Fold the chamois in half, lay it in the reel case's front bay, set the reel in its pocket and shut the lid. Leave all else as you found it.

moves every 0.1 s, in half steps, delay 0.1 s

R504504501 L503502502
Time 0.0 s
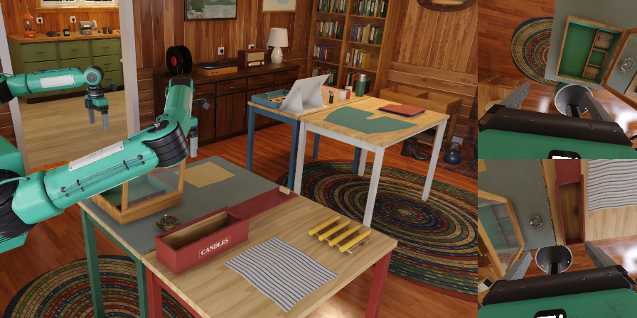C523 R456638578500600500571500430110e461597488 L355649664500600500570500429110e268609650

E508501
E528502
L503504500 E557504
E589506
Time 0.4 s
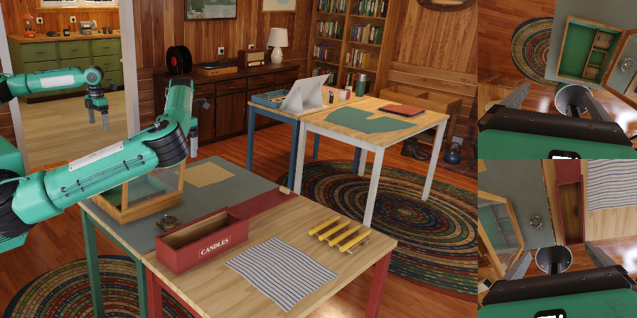C523 R456638578501600500571500430110e461597488 L355649664500600500570500429110e268609650

E618509
E640511
E653512
E657511
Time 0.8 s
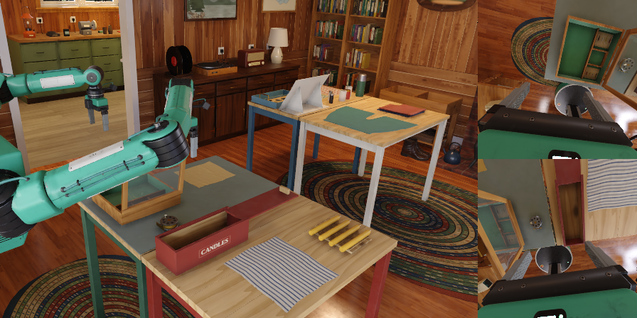C523 R456638578501600500571500430110e461597488 L355649664500600500570500429110e268609650

E651511
R502502502 E636510
E611508
E580506
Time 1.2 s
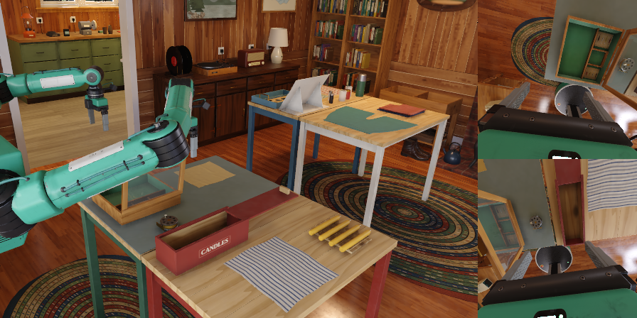C523 R456638578501600500571500430110e461597488 L355649664500600500570500429110e268609650

E546503
L504502502
hold
hold
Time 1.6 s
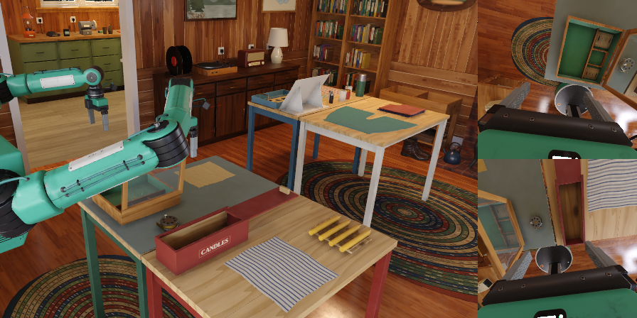C523 R456638578501600500571500430110e461597488 L355649664500600500570500429110e268609650

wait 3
E499500
E488500
E469499
E443499
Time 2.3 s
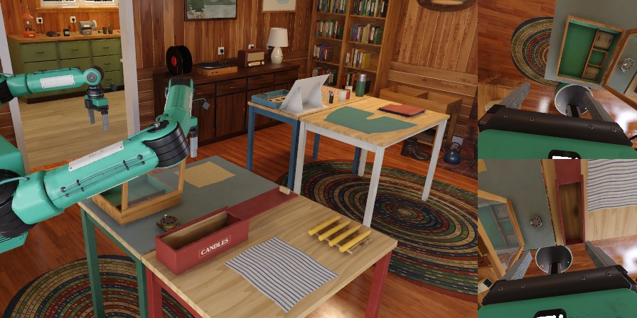C523 R456638578501600500571500430110e461597488 L355649664500600500570500429110e268609650

E417498
E392497
E370496
E352495
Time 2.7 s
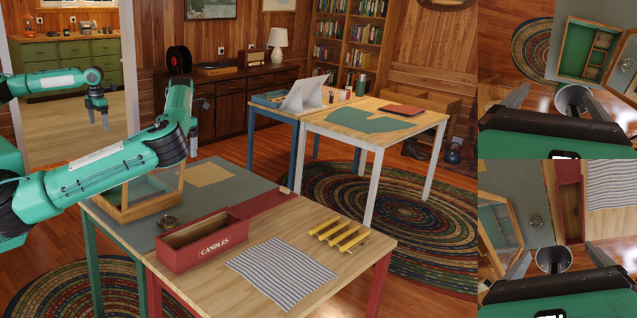C523 R456638578501600500571500430110e461597488 L355649664500600500570500429110e268609650

E337495
E327495
E322495
E322495
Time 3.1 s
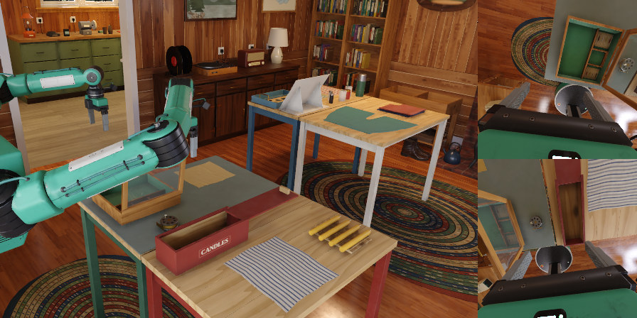C523 R456638578501600500571500430110e461597488 L355649664500600500570500429110e268609650

E327495
E338495
E353495
E371496
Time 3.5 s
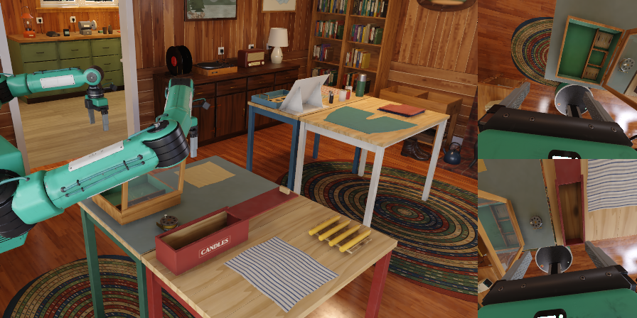C523 R456638578501600500571500430110e461597488 L355649664500600500570500429110e268609650

E394497
E420498
E448499
hold
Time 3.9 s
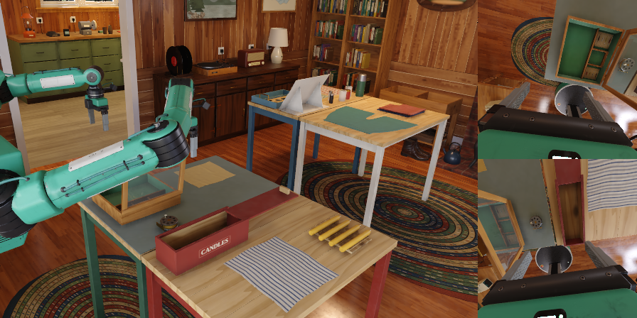C523 R456638578501600500571500430110e461597488 L355649664500600500570500429110e268609650

hold
hold
hold
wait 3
R503500501 L503498501
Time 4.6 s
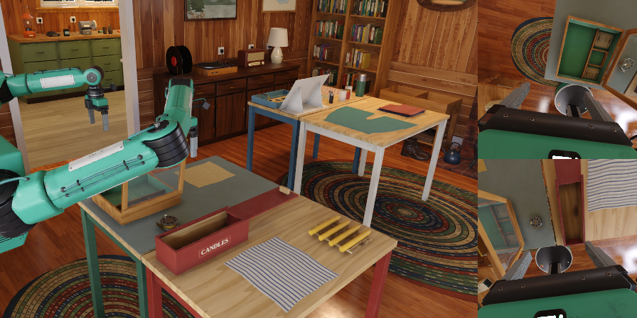C523 R456638578501600500571500430110e461597488 L355649664500600500570500429110e268609650

R503488501e500476487 L503486501e484480497
R503470501e500460487 L503468501e487464498
R503454501e500450487 L504454499e487454498
R504452501e500448487 L502452499e487454498
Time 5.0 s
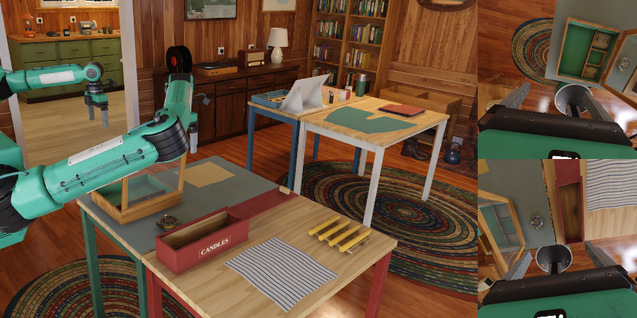C523 R456631578501600500571500430110e461591488 L355642664500600500570500429110e268603649

R504452501e500446487 L503452501e487452498
R504458501e500448487 L505458503e486452496
R503466503e500452487 L505464503e486458496
R503478503e502460487 L503476501e483464499
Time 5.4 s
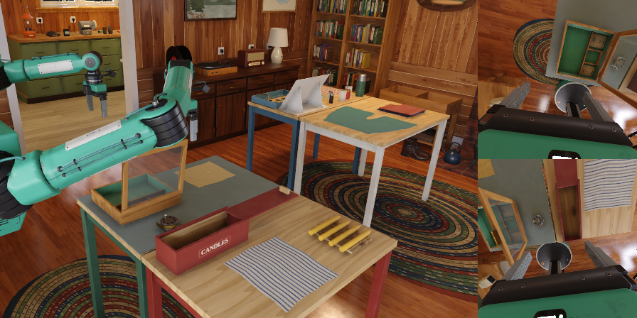C523 R456621578501600500571500430110e460582489 L355632664500600500570500429110e268593649

Re503474484 L503492501e483478499
R504502501
R504504501
hold
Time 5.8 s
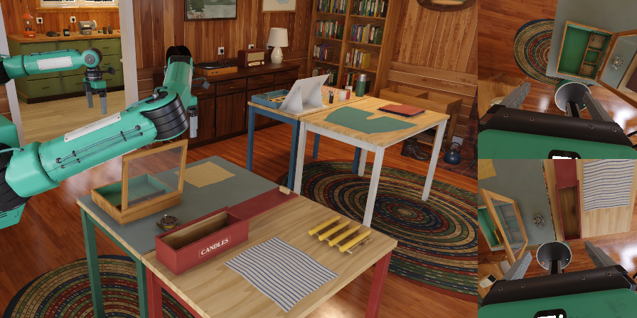C523 R456620578501600500571500429110e461579488 L355631664500600500570500429110e268591650

hold
B500499500
B500496501
B499489503
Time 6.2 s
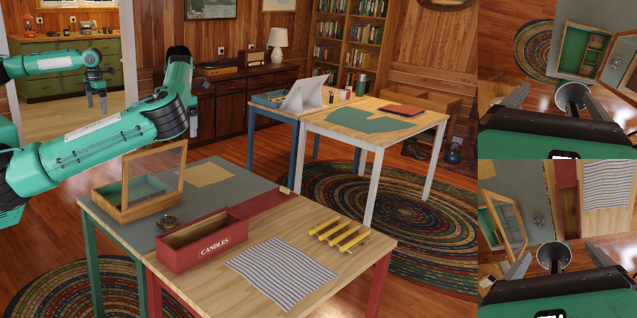C523 R456619578501600500571500430110e461579488 L355631663500600500570499429110e268591649

B499482505
B499474507
B499468508
B498462510
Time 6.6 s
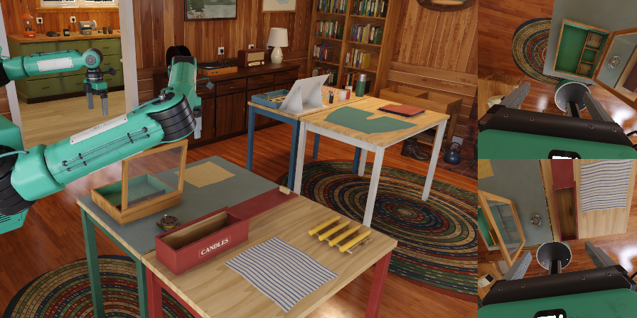C523 R461620573501600500572500431110e468579483 L359631656500600500571499430110e273591641

B498456512
B498450514
B498445515
B497441516
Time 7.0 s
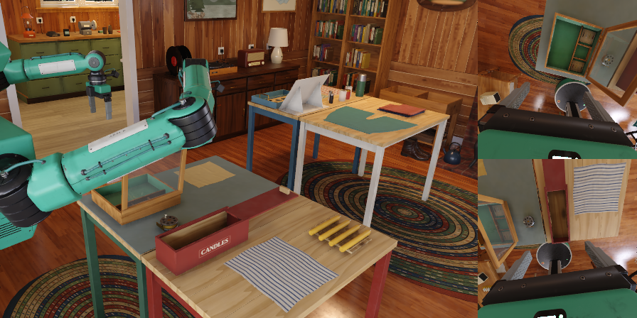C523 R472619563501600500575500434110e483579474 L367631643500600500574499433110e281591623

B497436516
B498433517
B498431518
B497429519
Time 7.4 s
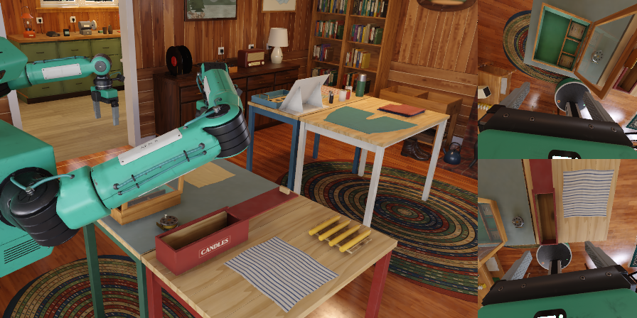C523 R488619550501600500578500438110e503579462 L379631624500600500578500437110e294591601

B497428519
B498427520
B498427520
B497427520
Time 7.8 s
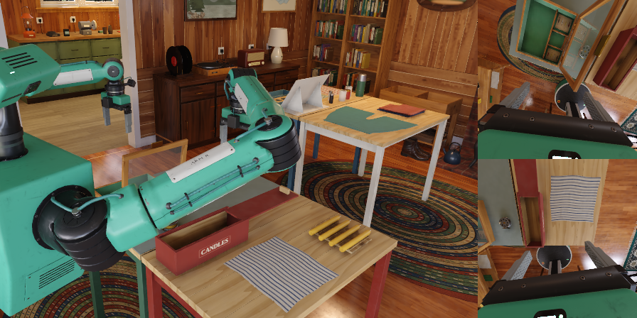C523 R509621537500600500582500442110e526578450 L395631605500600500581500441110e308591576

B497430519
B497432518
B498434517
B498437516
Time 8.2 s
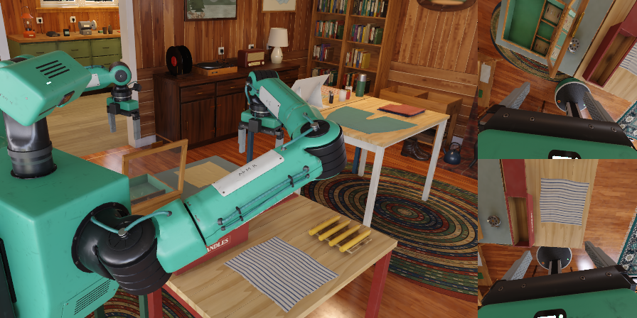C523 R524619526501600500585500447110e548578440 L407631587500600500584500446110e322591553

B498441515
B498446514
B498452513
B498458512
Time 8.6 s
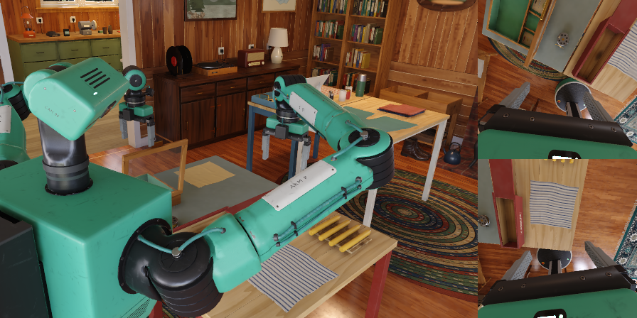C523 R539620518500600500587500451110e567578433 L419631574500600500586500450110e336591536

B499464510
B500470507
B500477506
B499483505
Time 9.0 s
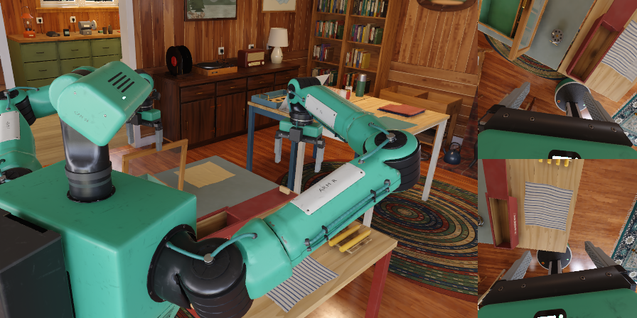C523 R548621516500600500588500453110e578578428 L427632569500600499588500452110e345591527

B498490503
B498495502
B499492507
B499482516
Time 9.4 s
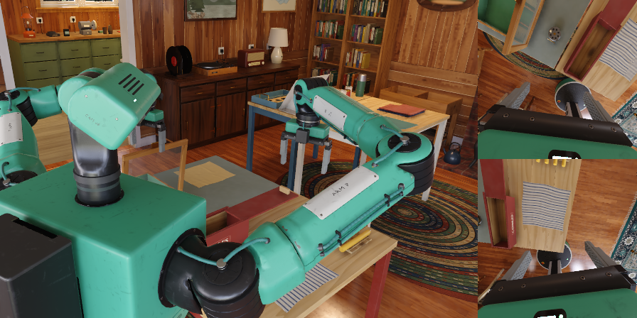C523 R548620514501600500589500454110e581578427 L427631565500600500588499453110e346590524

B499471526
B498461534
B498452541
B499445548
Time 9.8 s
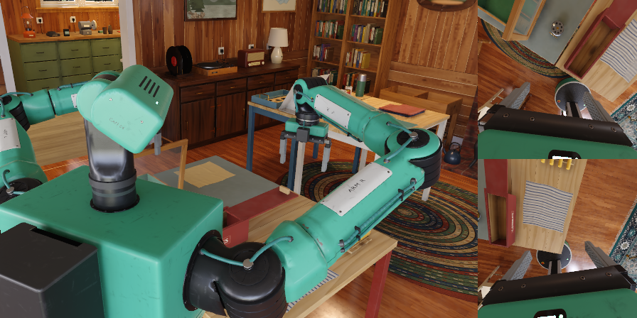C523 R551620516500600500593500463110e592578433 L425631556500600500592500462110e348590507

B499439554
B499435558
B500433559
B500432560
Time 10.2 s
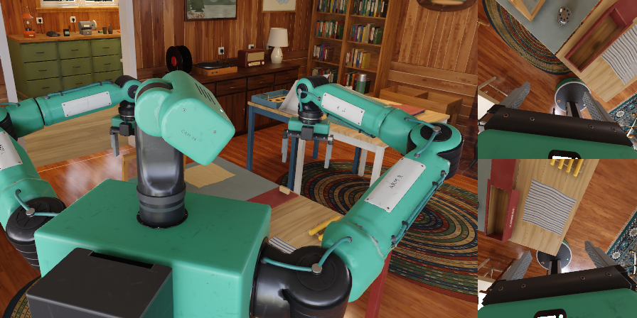C523 R552620522500600500598500479110e607578446 L421632539501600500598499478110e354590477

B499434558
B499438554
B499443550
B499450544
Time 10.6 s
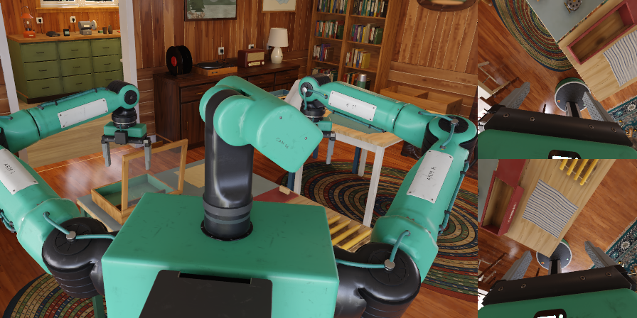C523 R555620526500600500600500496110e620578461 L423631522500600500600500494110e365590450

B498459537
B499468528
B499478519
B499489510
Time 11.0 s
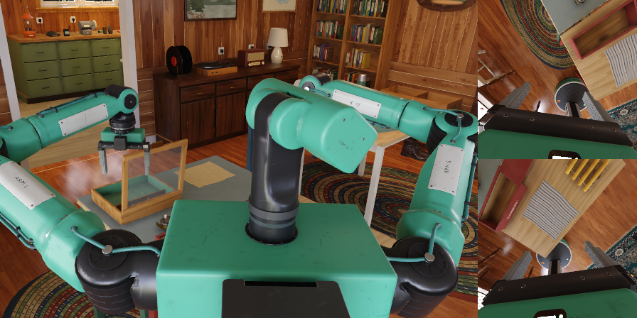C523 R555620529500600500600500504110e626578470 L424631513500600500600500503110e373590437

B500494506
B501487511
B502474523
B503462534
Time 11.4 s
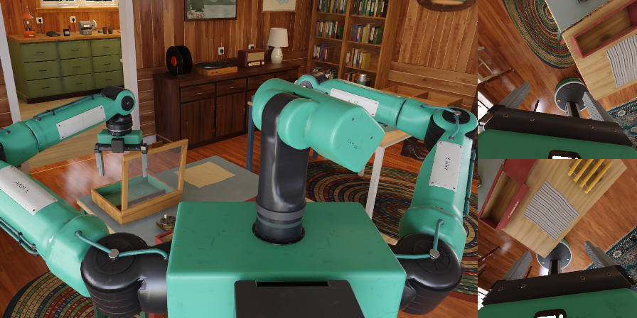C523 R552620531501600500600499509110e628578475 L422632510501600500600499507110e377590431

B504452541
B505444548
B506439553
B506436557
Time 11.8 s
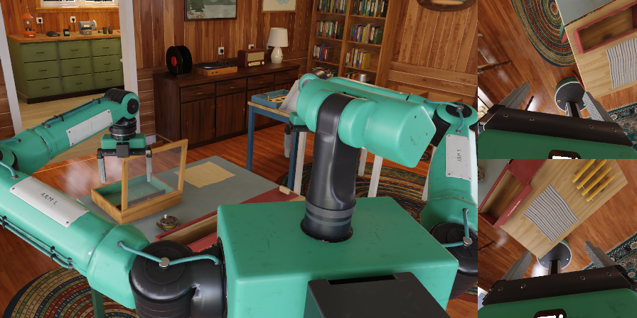C523 R555620538500600500598500522110e635578493 L429631499500600500598500521110e393590415

B506436557
B506438555
B506442551
B505450544
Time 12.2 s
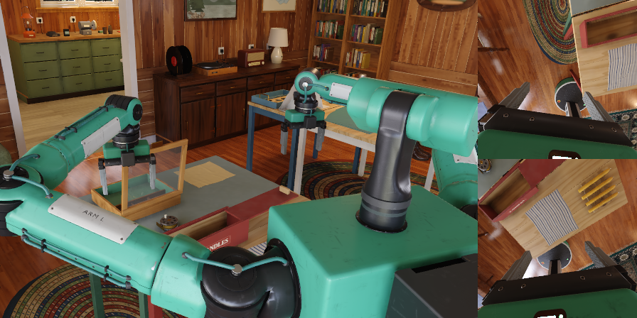C523 R553620546500600500593500538110e639578514 L435631487500600500593500537110e413591398

B503459536
B502470527
B501482516
B500493506
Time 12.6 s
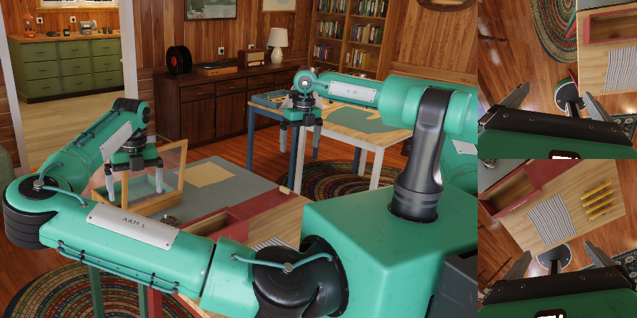C523 R552620550500600500589500545110e640578526 L439631482500600500590500544110e424590391

B500495502
B501491503
B501484505
B501477506
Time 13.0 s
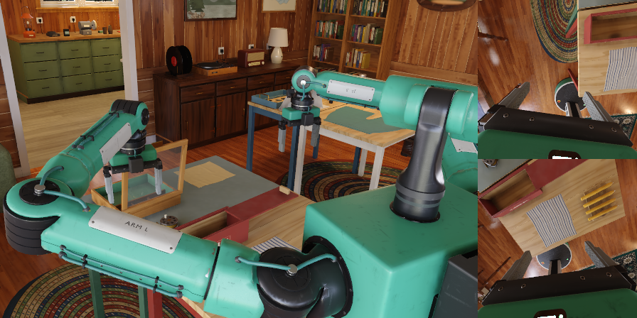C523 R552620551501600501589499546110e642578528 L440632481501600500589499545110e428590391

B502471508
B503466511
B503461513
B503455515
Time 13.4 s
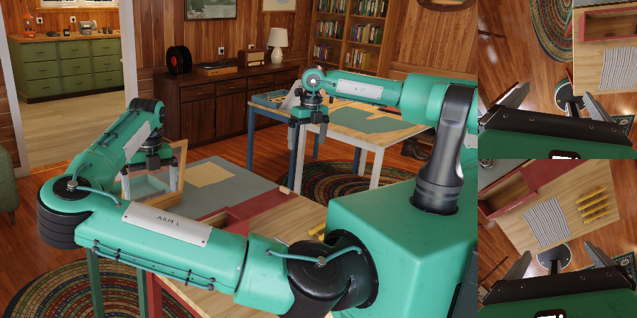C523 R560620558500600500587500549110e650578537 L450631485501600500588500548110e440590394

B503450516
B504446517
B504442518
B505438520
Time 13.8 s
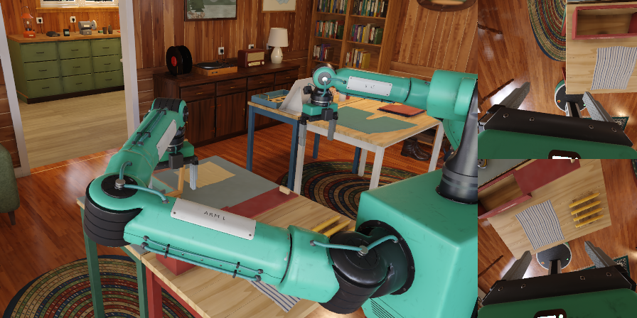C523 R571620568500600500585500553110e663578552 L465631489501600500585499552110e460590398

B505434521
B505432522
B505429523
B506429523
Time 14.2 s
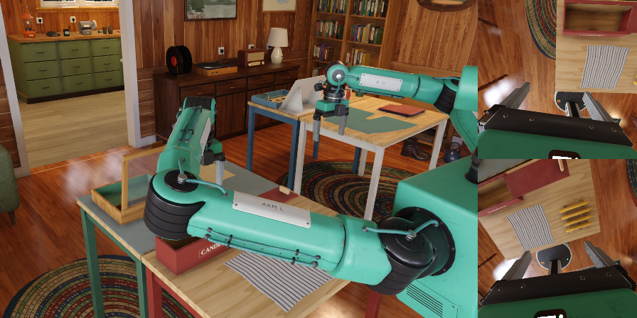C523 R584620582500600500581500559110e676578572 L484631497501600500582499558110e484590405

B506427523
B506425524
B506426524
B506426524
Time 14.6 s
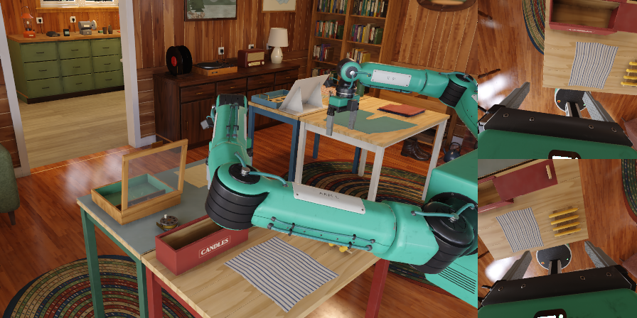C523 R597620599500600500576500565110e690578595 L503631506501600500577500564110e511591415

B506427523
B505428523
B505429522
B505432522
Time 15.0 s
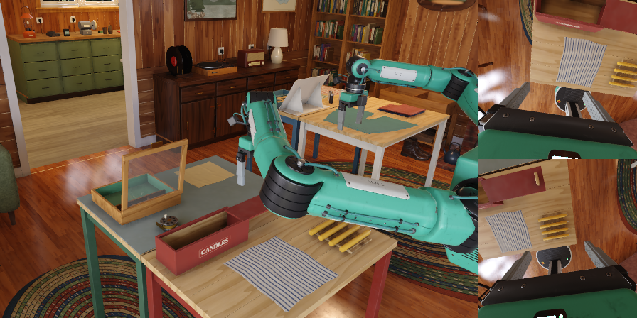C523 R610620616500600500572500570110e702578618 L522631517501600500573500569110e535590426

B505435521
B505438520
B505442518
B504446517
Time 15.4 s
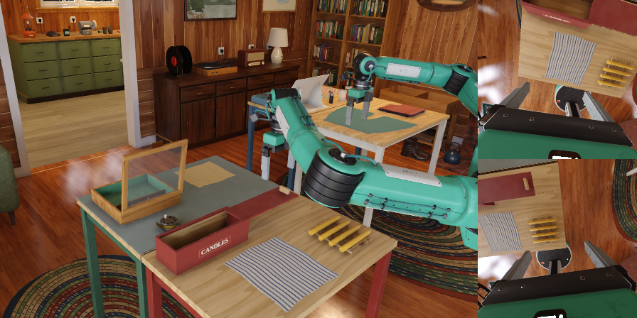C523 R619620631500600500567500574110e711578639 L538631527500600500568500573110e556590437

B503450516
B503455515
B503460513
B502467511
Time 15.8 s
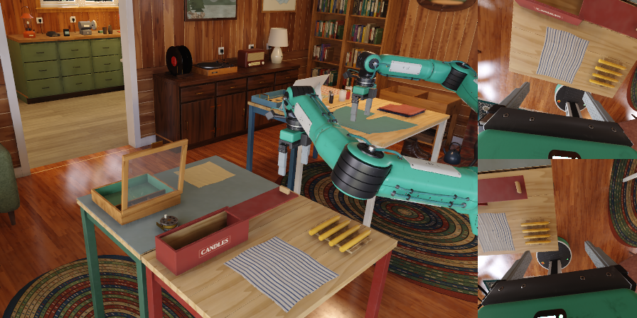C523 R626620643500600500564500577110e717578655 L549631535500600500565500576110e571590446

B502472509
B502478507
B501484505
B500490503
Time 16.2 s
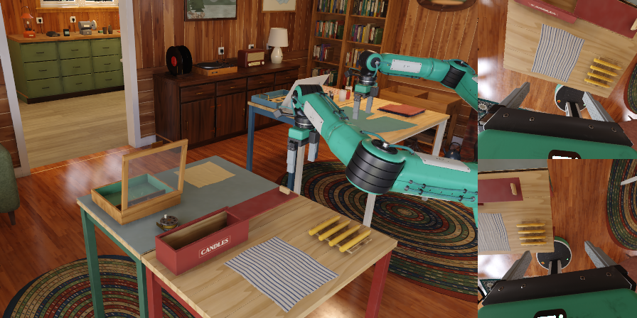C523 R628620649500600500562500578110e719578663 L554631539500600500563500577110e578590451

B500495502
B501496504
B501492508
B501485514
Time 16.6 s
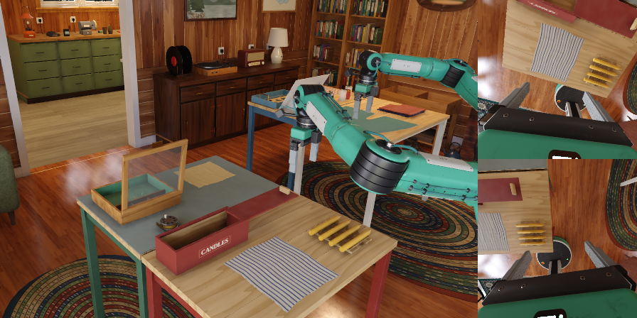C523 R627620648500600501561500579110e719578665 L555632538501600500562499578110e581590451

B502478521
B503472527
B504467533
B504461539
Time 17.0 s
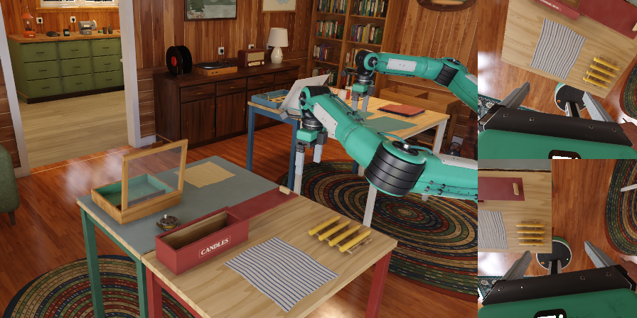C523 R624620651500600500555500583110e714578674 L560631535500600500556500583110e592590450

B505456544
B506451549
B507446553
B508442557
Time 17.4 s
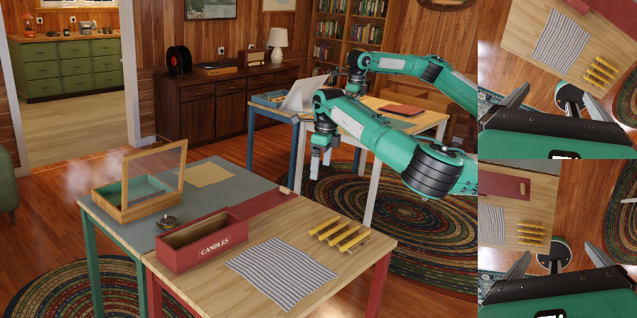C523 R616620652500600501542500591110e702578688 L569632529500600500544499590110e614590449

B508438561
B509435564
B509432567
B510430569
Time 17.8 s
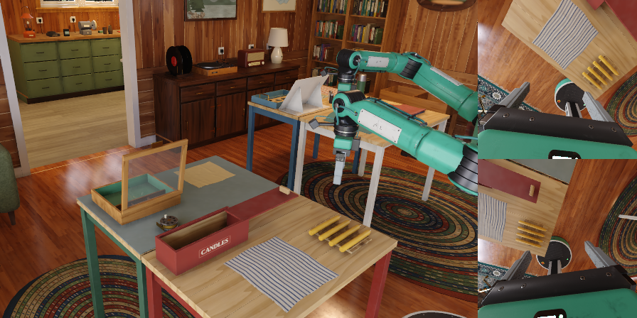C523 R606620654500600500524500597110e683578705 L584631524500600500526499597110e642590454

B510429571
B511428572
B511426573
B511427572
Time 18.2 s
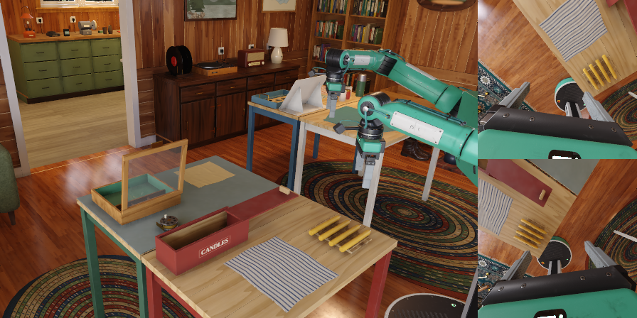C523 R594620653500600500503500600110e658578719 L600631521500600501504499600110e673591465

B510427572
B510427572
B510430570
B510433567
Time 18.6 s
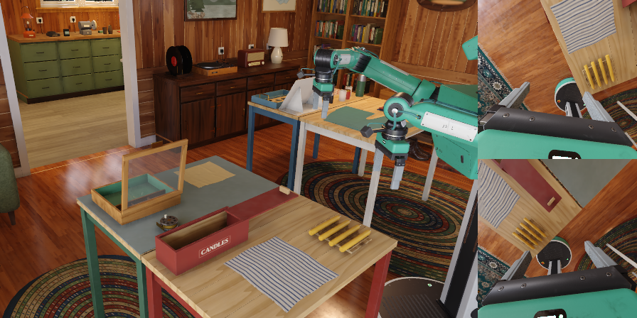C523 R583620650500600500482500598110e632578728 L617631522500600500483500599110e700591483

B509434565
B509437562
B508442558
B507445554
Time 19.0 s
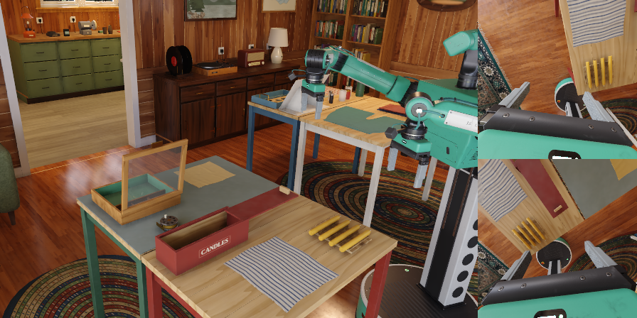C523 R574620644500600500464500593110e607578730 L631631525500600500465500594110e720590502

B506450549
B505455545
B505460540
B504465534
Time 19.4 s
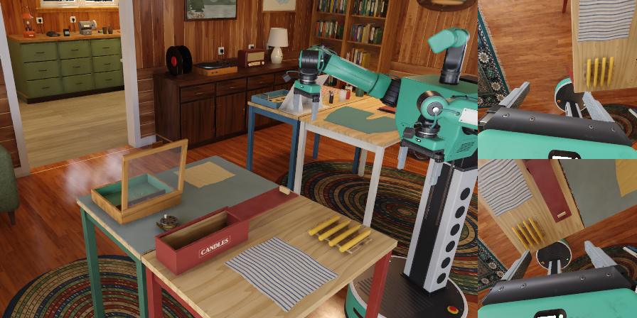C523 R568620640500600500451500587110e589578730 L641631530500600500453500588110e732590519

B503472528
B502478522
B502484516
B501490510
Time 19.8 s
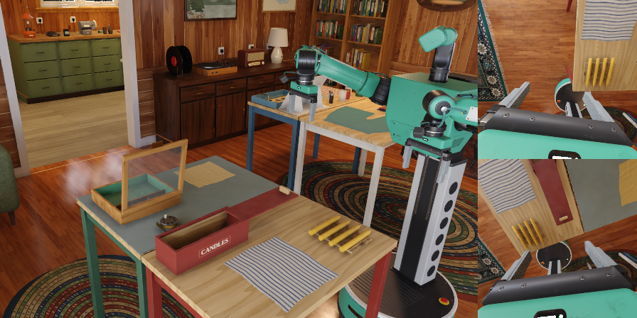C523 R565620637500600500445500584110e580578728 L645631532500600500447500584110e737590528

hold
B500497501
B501493501
B501487502
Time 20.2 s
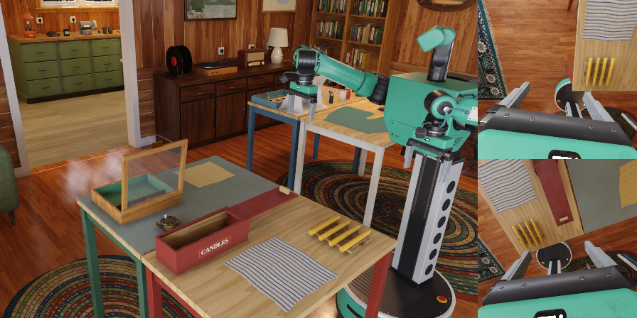C523 R565620636499600500445499583110e578578729 L646632532500600501446499584110e737590530

B501482503
B502477505
B503472506
B503468506
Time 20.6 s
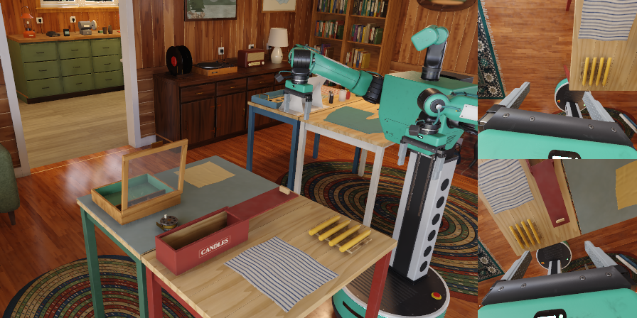C523 R559620643500600500444500583110e572578735 L642631540500600500445500583110e733590537

B503463507
B504459509
B505454510
B505450510
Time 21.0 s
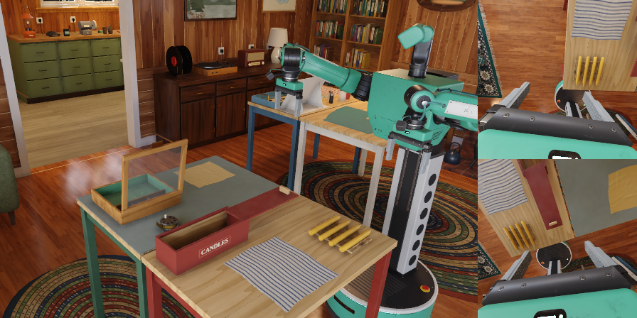C523 R550620652499600500441500581110e560578744 L635631551500600501443499582110e726590551

B505447511
B506443512
B506440512
B506437513
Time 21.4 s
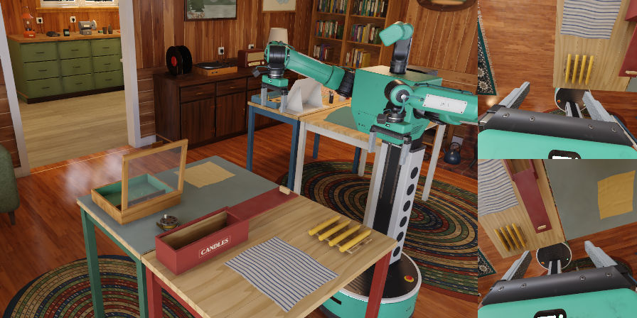C523 R536620665499600500439500579110e543578758 L624632567500600501440499580110e715590571

B507435513
B507432514
B507430515
B507429515
